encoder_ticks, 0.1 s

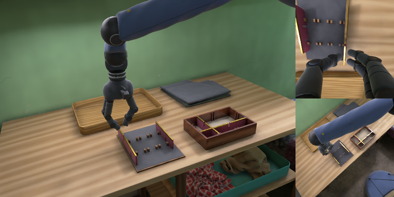R joints 107 -20 -117 65 -63 28 80, 748 389 96, 0 4 -100, -15 99 5, 14, tips 0 -19 176, 15 17 178, -15 17 178. Torso joints 624. Camera -90 454 579, 89 -19 -43, -23 -97 -6
3261,1821,721,2790,1327,2361,2955,14,0,-19,176,15,17,178,-15,17,178,624

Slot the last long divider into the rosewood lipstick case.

3260,1820,722,2789,1330,2356,2956,14,0,-19,176,15,18,178,-15,18,178,624
